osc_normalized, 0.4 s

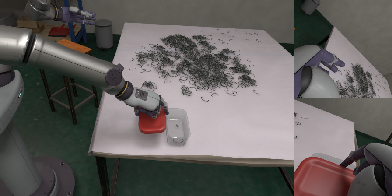R 706 -202 115, 22 22 -95, 94 -31 14, 54, tips 16 -2 137, 28 106 139, 5 32 79, -11 28 71. L 478 317 294, 99 0 -17, 6 -94 34, 106, tips 17 12 136, 28 -115 137, 6 -116 138, -18 -116 134. Camera 592 -748 635, 13 77 -63, 99 -13 5

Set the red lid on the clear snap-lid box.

[0.299, -0.058, -0.059, 0.000, 0.000, 0.000, 0.26, 0.000, 0.000, 0.000, 0.000, 0.000, 0.000, 0.000, 0.000, 0.000, 0.000, 0.000, 0.000, 0.000, 0.000, 0.000, 0.000, 0.000, 0.000, -1.00, 0.000, 0.000, 0.000, 0.000, 0.000, 0.000, 0.000, 0.000, 0.000, 0.000, 0.000, 0.000]
